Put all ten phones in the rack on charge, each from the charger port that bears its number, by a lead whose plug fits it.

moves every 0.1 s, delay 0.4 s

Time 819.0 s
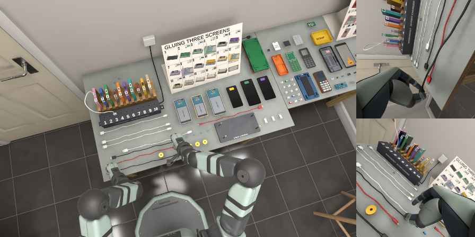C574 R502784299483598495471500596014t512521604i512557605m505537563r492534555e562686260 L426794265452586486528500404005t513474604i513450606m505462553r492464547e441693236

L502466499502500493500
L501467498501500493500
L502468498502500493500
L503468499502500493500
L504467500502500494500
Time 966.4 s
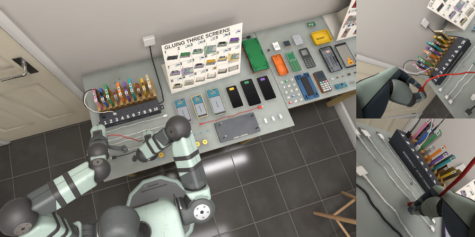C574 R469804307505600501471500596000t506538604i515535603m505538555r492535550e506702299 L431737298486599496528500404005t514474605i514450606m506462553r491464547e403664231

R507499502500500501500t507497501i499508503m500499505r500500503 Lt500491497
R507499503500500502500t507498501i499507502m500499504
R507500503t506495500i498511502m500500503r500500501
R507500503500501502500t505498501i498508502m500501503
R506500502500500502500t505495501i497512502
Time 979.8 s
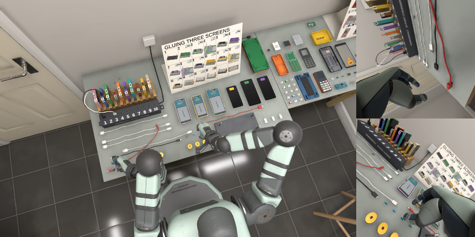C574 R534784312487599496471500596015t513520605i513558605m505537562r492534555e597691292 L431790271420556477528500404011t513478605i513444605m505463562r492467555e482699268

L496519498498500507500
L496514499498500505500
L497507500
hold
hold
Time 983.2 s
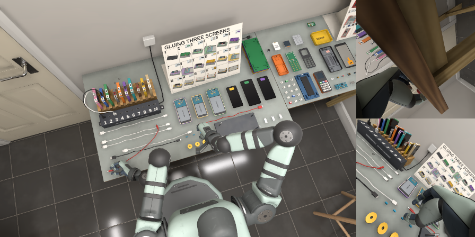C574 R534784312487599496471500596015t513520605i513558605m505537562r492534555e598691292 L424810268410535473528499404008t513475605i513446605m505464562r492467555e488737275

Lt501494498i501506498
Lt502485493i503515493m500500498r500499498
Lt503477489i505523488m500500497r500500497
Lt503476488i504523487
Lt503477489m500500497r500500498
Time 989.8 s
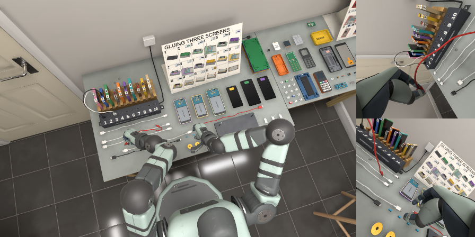C574 R528785312480598496479500598015t513520605i513558605m505537562r492534555e591691294 L453755296455584470556500417000t513467604i514453605m506462553r492464547e478669243

R491502499500504506500 L509483508503495497500
R491502499500504506500 L509484507503495497500
R490503499499504506500 L508484505503495497500
R491503499499504506500 L507484503502496497500
R490503499500505506500 L506485501502497497500
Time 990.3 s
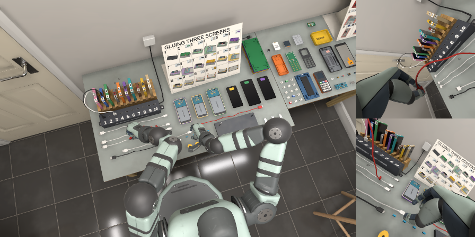C574 R524786312470595496486500599015t513520605i513558605m505537562r492534555e589693296 L459746302463588471563501422000t513467604i514453605m506462553r492464547e481668241

R490503498500506506500 L505486500501497498500
R490502498500506506500 L502488499501498499500
R491501498500506506500 L501489499501498500500
R493501498500505505500 L500491499
R495501498500503503500 L500493498500499500500
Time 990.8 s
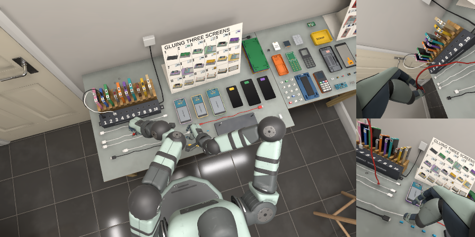C574 R519787312461592498494500600015t513520605i513558605m505537562r492534555e586696297 L463739304469591472568500427000t513467604i514453605m506462553r492464547e483667239

R497500499 L500496498
hold
hold
hold
hold
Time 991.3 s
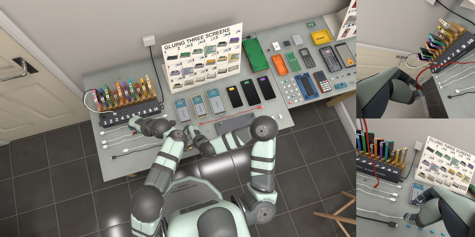C574 R515788312453589501502500600015t513520605i513558605m505537562r492534555e581697298 L464734304470591472570500429000t513467604i514453605m506462553r492464547e485666238

hold
hold
hold
hold
hold
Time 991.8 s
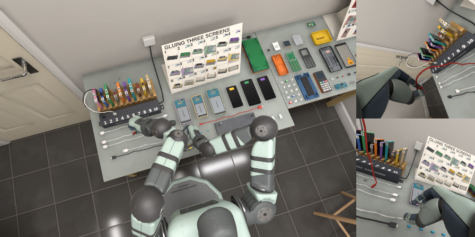C574 R515788312454589501502500600015t513520605i513558605m505537562r492534555e581698298 L464734304470591471570500429000t513467604i514453605m506462553r492464547e485666238

hold
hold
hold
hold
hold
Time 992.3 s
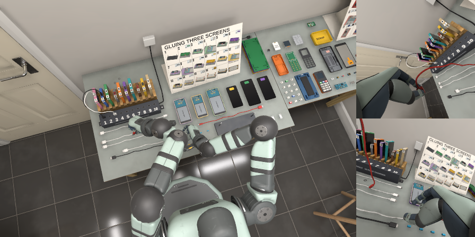C574 R515788312454589501502500600015t513520605i513558605m505537562r492534555e581698298 L464734304470591471570500429000t513467604i514453605m506462553r492464547e485666238

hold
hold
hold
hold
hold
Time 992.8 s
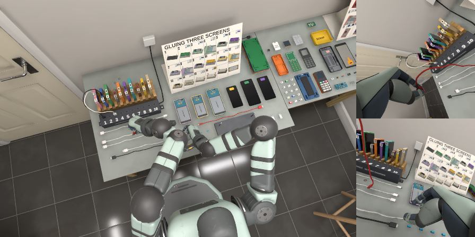C574 R515788312454589501502500600015t513520605i513558605m505537562r492534555e581698298 L464734304470591471570500429000t513467604i514453605m506462553r492464547e485666238

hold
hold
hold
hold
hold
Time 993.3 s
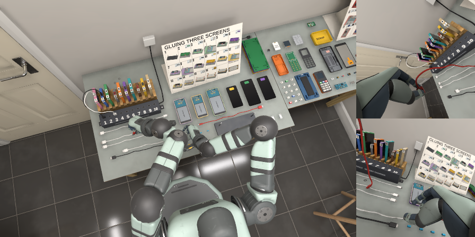C574 R515788312454589501502500600015t513520605i513558605m505537562r492534555e581698298 L464734304470591471570500429000t513467604i514453605m506462553r492464547e485666238

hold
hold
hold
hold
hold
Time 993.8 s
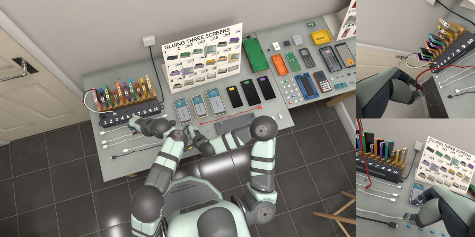C574 R515788312454589501502500600015t513520605i513558605m505537562r492534555e581698298 L464734304470591471570500429000t513467604i514453605m506462553r492464547e485666238

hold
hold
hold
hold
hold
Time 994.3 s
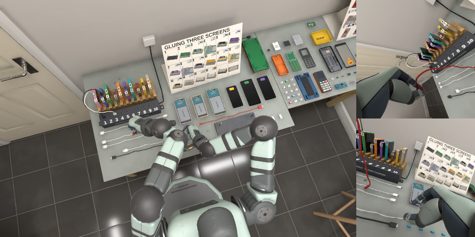C574 R515788312454589501502500600015t513520605i513558605m505537562r492534555e581698298 L464734304470591471570500429000t513467604i514453605m506462553r492464547e485666238

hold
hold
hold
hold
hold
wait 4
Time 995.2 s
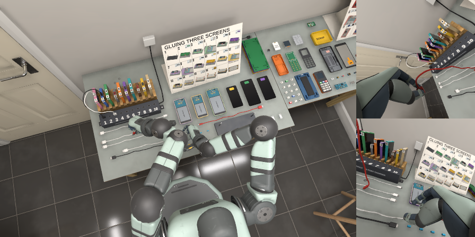C574 R515788312454589501502500600015t513520605i513558605m505537562r492534555e581698298 L464734304470591471570500429000t513467604i514453605m506462553r492464547e485666238

R496500499500500501500
R492500500500499502500
R487500501500497502500
R484500503500496502500
R481500503500496503500
R480501503500495504500
R479502503500495504500e502515506
R479502504500495504500t500501500i500499500
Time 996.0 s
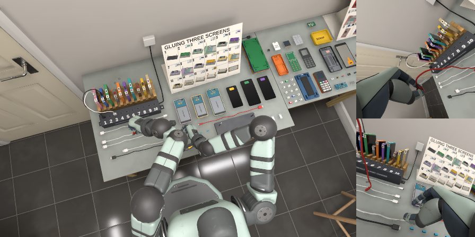C574 R512788313452588500500500600015t513520605i513558605m505537562r492534555e580699299 L464734304470591471570500429000t513467604i514453605m506462553r492464547e485666238

R479503503500495504500
R480504502500495504500 L500499499
R481505502500494504500
R481504502500494504500
R480504503500495502500
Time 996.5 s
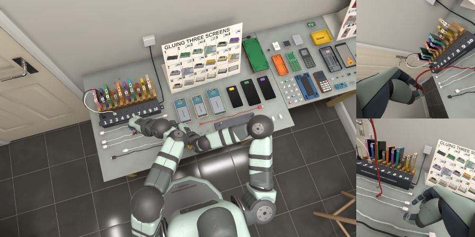C574 R502789315447585495491500600014t513520605i513558605m505537562r492534555e580704301 L464734304470591471570500429000t513467604i514453605m506462553r492464547e485667238

R479505503500495501500
R478506503500494500500
R480507503501494499500i500499500
R481508503501494498500
R481509503500495498500t500501500 Lt506477489
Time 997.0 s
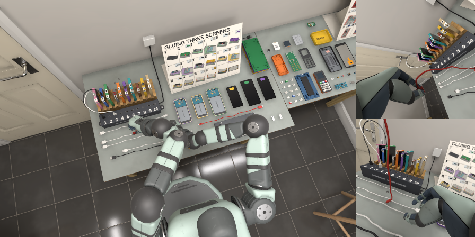C574 R490792317443581489481500598013t513521605i513558605m505537562r492534555e576710303 L464734304470591471570500429000t513467604i514453605m506462553r492464547e485667238

R482509502500495498500
R485507502501495498500
R488506501501496499500
R491504501500498499500 Lt502477489
R496501500500499500500
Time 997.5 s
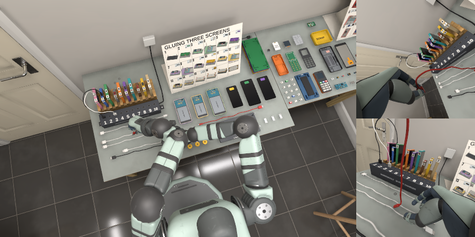C574 R480797319446583484471500596013t513522605i513557605m505537562r492534555e567714303 L464734304470591471570500429000t514467604i514453605m506462553r492464547e485667238

R499500499
hold
R500499499
hold
Lt500478490
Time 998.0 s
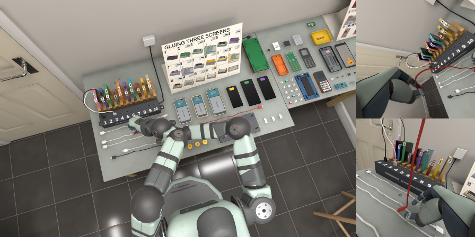C574 R475799319449584481466500594012t513522605i513557605m505537562r492534555e564716302 L464734304470591471570500429000t516467604i514453605m506462553r492464547e485667238

hold
hold
hold
hold
hold
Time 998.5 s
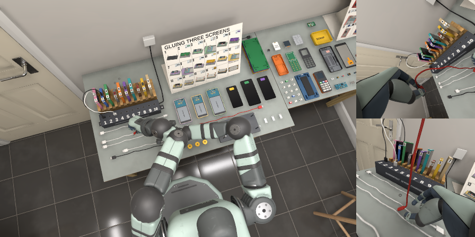C574 R475799319449584481466500594012t513522605i513557605m505537562r492534555e564716302 L464734304470591471570500429000t515467604i514453605m506462553r492464547e485667238

R499500499
R498501499
R497502498
R496502497
R495502497
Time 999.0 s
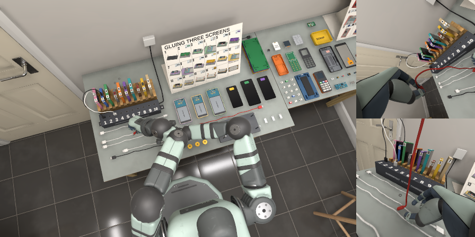C574 R475799319449584481466500594012t513522605i513557605m505537562r492534555e564716302 L464734304470591471570500429000t515467604i514453605m506462553r492464547e485667238

R494502497
R494502498 Lt500478490i505524488
R495502498
R497501498
R498501498
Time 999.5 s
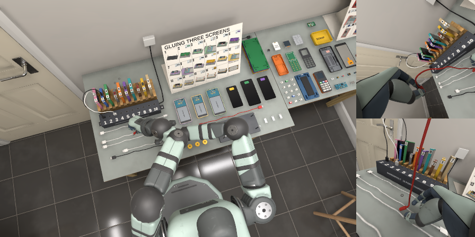C574 R473800318449584481466500594012t513522605i513557605m505537562r492534555e562717302 L464734304470591471570500429000t515467604i514453605m506462553r492464547e485667238

hold
hold
hold
hold
hold
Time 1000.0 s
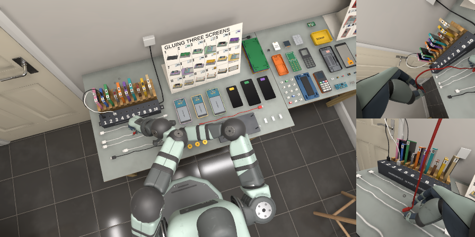C574 R471802318449584481466500594012t513522605i513557605m505537562r492534555e560719302 L464734304470591471570500429000t513468604i514453605m506462552r492464547e485667238

hold
hold
hold
hold
hold
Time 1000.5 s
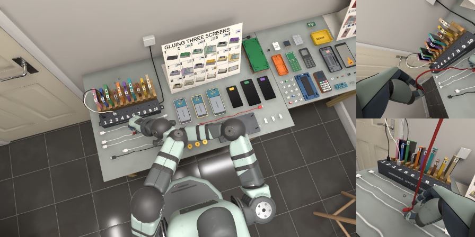C574 R471802318449584481466500594012t513522605i513557605m505537562r492534555e560719302 L464734304470591471570500429000t512468604i514453605m506462552r492464547e485667238

R500500498
hold
R500500497
R500500498t500502500i500498500
Rt499506500i500495500
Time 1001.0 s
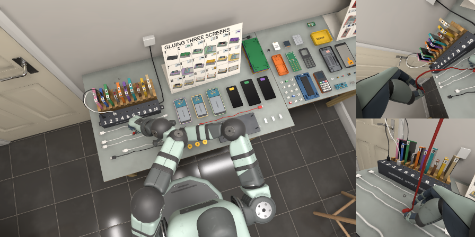C574 R471802318448584481466500594012t513522605i513557605m505537562r492534555e560719302 L464734304470591471570500429000t512468604i514453605m506462552r492464547e485667238

hold
Rt499506500i500495500
Rt500506500i500495500
Rt500506500i500495500
Rt501506500i501494500
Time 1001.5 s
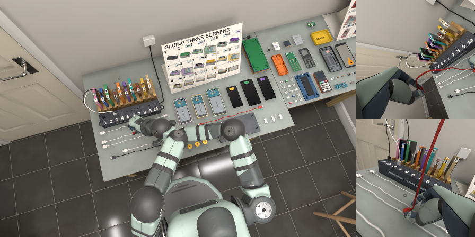C574 R471802317449584481466500594006t512526605i513553605m505537562r492534555e560719302 L464734304470591471570500429000t512468604i514453605m506462552r492464547e485667238

Rt500506500i501494500
Rt500504500
Rt500508498i501493498m500500499r500500499
Rt501509497i501492497m500500498r500500498
Rm500500497r500500497
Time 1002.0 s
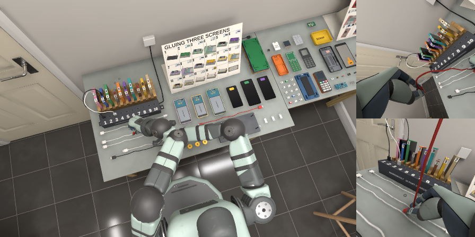C574 R471802317449584481466500594000t513533605i513547606m505537562r492534555e560719302 L464734304470591471570500429000t512468604i514453605m506462552r492464547e485667238

Rm500500497
Rt501508498r500500498
Rm500500498r500501498
hold
hold
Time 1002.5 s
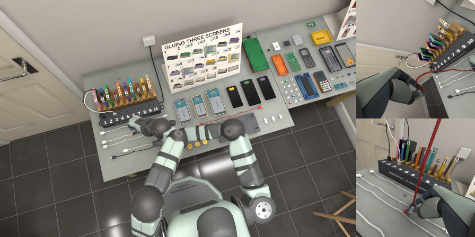C574 R471802317449584481466500594000t512535605i514546606m505537559r492534553e560719302 L464734304470591471570500429000t512468604i514453605m506462552r492464547e485667238

hold
R499498498501500498500
R499497497502501497500
R499496495504501496500
R499496494505501495500
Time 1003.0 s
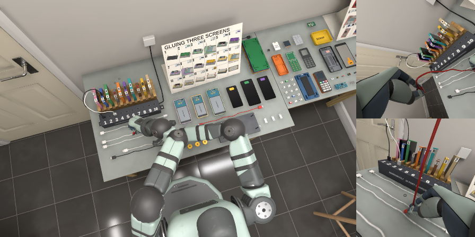C574 R471802317449584481466500594000t512535605i513546606m505537558r492535551e560719302 L464734304470591471570500429000t512468604i514453605m506462552r492464547e485667238

R499496493506502494500
R499496493506502493500 Lt504478490i505524487
R498496493506502492500
R498497493506502492500
R498498492507502493500
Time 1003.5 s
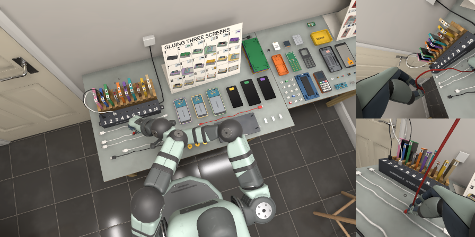C574 R470801316454588487467497594000t512535605i513546606m505537558r492535551e556717300 L464734304470591471570500429000t512468604i514453605m506462552r492464547e485667238

R498498493507502493500
R498498494505501492500
R498499494504501491500
R497500494504500491500
R497501494503500491500e484505490
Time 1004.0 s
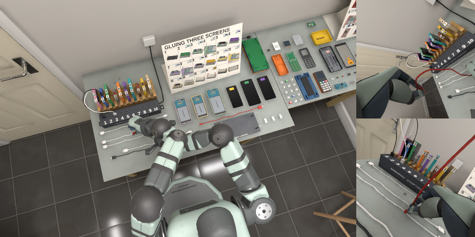C574 R470800313465594499470490595000t512535605i513546606m505537558r492535551e547713295 L464734304470591471570500429000t512468604i514453605m506462552r492464547e485667238

R497502495502500491500
R498502495502500492500e488509493
R499501496502500494500 Le496501504
R500501497502500496500e495508498
R500500498501500497500
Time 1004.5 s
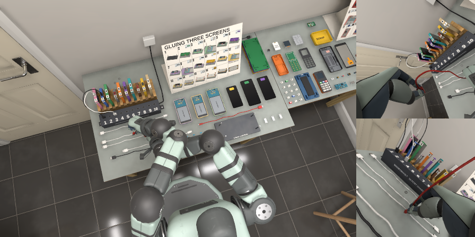C574 R469800311480598505469489594000t512535605i513546606m505537558r492535551e538713289 L464734304471591471570500429000t512468604i514453605m506462552r492464547e485667238

hold
hold
hold
hold
hold
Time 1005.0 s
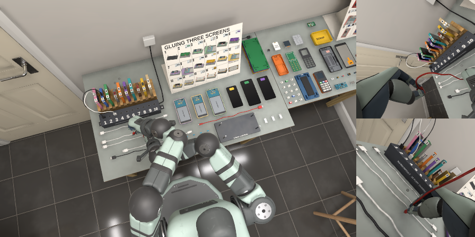C574 R468801309489599508468489594000t512535605i513546606m505537558r492535551e534716286 L464734304471591471570500429000t512468604i514453605m506462552r492464547e484667238

R501500499
R501501499
hold
R500501499
R500501499
R501501499
R501501500
R501501500
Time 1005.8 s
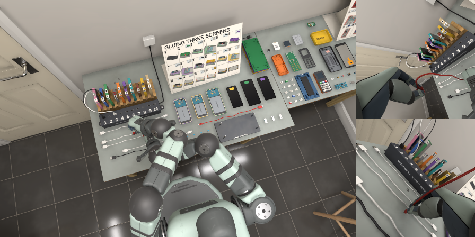C574 R468802309489599508468489594000t512535605i513546606m505537558r492535551e533717286 L464734304471591471570500429000t512468604i514453605m506462552r492464547e485667238

hold
hold
hold
R501501499
hold
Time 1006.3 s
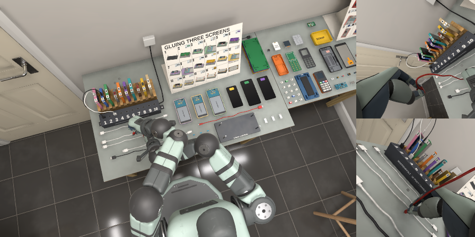C574 R468802309489599508468489594000t512535605i514546606m505537558r492535551e533717286 L464734304471591471570500429000t512468604i514453605m506462552r492464547e485667238

R502502499
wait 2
R500500500i501495499
Lt505478490
R501501499
hold
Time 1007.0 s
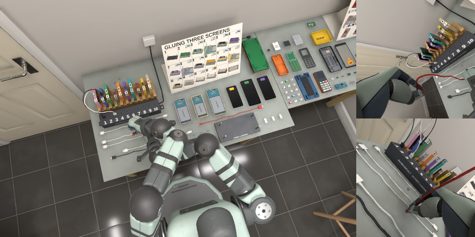C574 R468803309489599508468489594000t512538605i514543605m505537558r492535551e533717286 L464734304471591471570500429000t512468604i514453605m506462552r492464547e485667238

hold
hold
hold
R500501499
R500503499
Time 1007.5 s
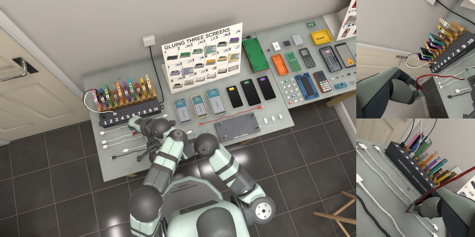C574 R468803309489599508468489594000t513537605i514543606m505537558r492535551e533717287 L464734304471591471570500429000t513468604i514453605m506462552r492464547e485667238

R501504499
R501503499
R501503499
R501503500
R501503500
R501502499
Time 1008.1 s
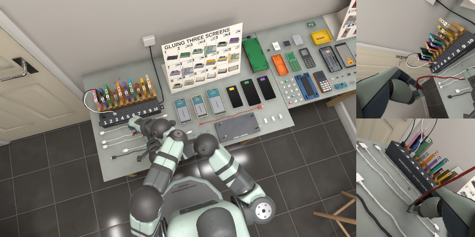C574 R468804309489599508468489594000t513537605i514543605m505537558r492535551e533718286 L464734304471591471570500429000t513468604i514453605m506462552r492464547e485667238

R501503499
R501504499
R500505499
R500506499
hold
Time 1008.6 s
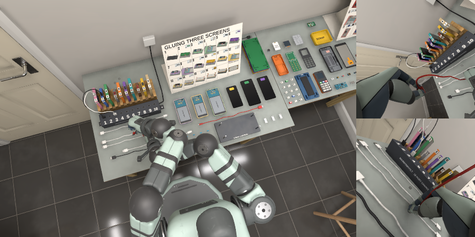C574 R468806309489599508468489594000t512537605i514543605m505537557r492535551e533719286 L464734304471591471570500429000t513468604i514453605m506462552r492464547e485667238

R501502499
hold
hold
hold
hold
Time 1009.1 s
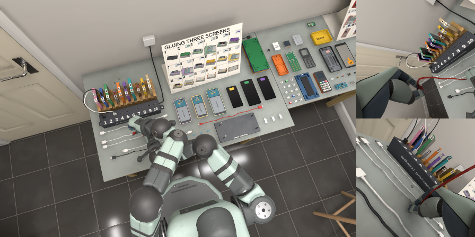C574 R468808309489599508468489594000t512537605i514543605m505537557r492535551e532721286 L464734304471591471570500429000t513468604i514453605m506462552r492464547e485667238

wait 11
Lt503478490
hold
hold
hold
hold
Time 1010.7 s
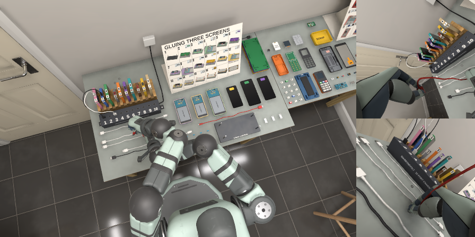C574 R468808309489599508468489594000t512537605i514543605m505537557r492535551e532721286 L464734304471591471570500429000t513468604i514453605m506462552r492464547e485667238

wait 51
R501498500
R500496500t501503499i500497499m500500502r500499501e504504504
R501495500t500497500i499502500m500500504r500499503
R502494499t501498500i500501500m500500505r500499504
R501493499t500496499i499504500m500500504e504500503
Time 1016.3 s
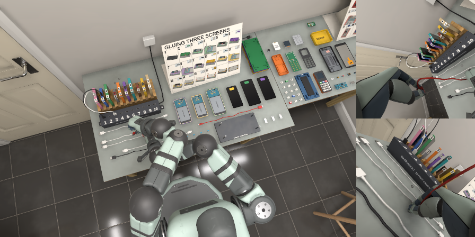C574 R468808309489599508468489594000t512537605i514543605m505537557r492535551e532721286 L464734304471591471570500429000t513468604i514453605m506462552r492464547e485667238

R501494499t501501499i500502500m500500503r500500502
R501494500t500498500i499506500m500501503
R501494499t500501500i499504500
R501494500t500497500i499508498
R501494500t501500500i499507499
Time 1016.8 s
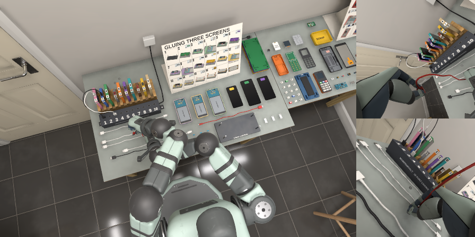C574 R468805310489599508468489594000t512534604i514543605m505536562r492534555e534721288 L464734304471591472570500429000t513468604i514453605m506462552r492464547e484667238

R500494500t500497500i499512498
R500494500i499504501m500500499
R500494500t500494500i500502501
R501494500t500492500i500502501
R501496500t500489500i500506500
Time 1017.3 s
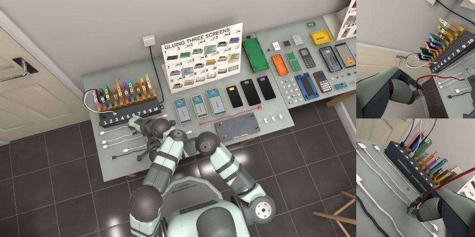C574 R468802310489599508468489594000t513533605i513551604m505537564r492534555e535719288 L464734304471591471570500429000t513468604i514453605m506462552r492464547e484667238

Rt500489500i500509500
Rt500491500i500508500
hold
hold
hold
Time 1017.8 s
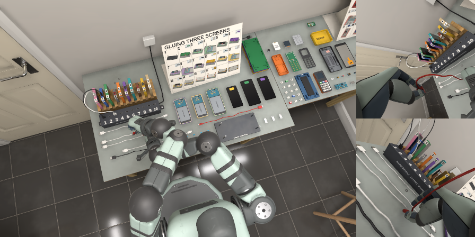C574 R468801310489599508468489594015t513521605i513558605m505537563r492534555e535718288 L464734304471591471570500429000t513468604i514453605m506462552r492464547e484667238

R501500499501500502500
R501501499501501503500
R501501499502501504500
R502502498503502504500t500501500i500499500
R502502498504502505500
R502503498504502506500
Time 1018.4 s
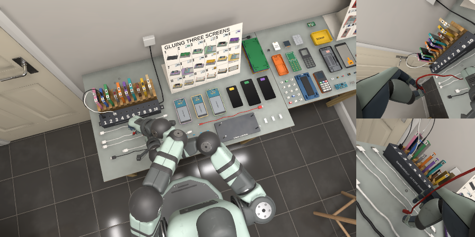C574 R468801310488599509468488594022t512516605i513563605m505537563r492534555e536718289 L464734304471591471570500429000t513468604i514453605m506462552r492464547e484667238

R502503498504503506500i500499500
R503503499504503506500e502511503
R502502498504502506500t500501500
R502503498504502506500e504515505
R502502498504502506500t500505499i500495499m500499499r500500499
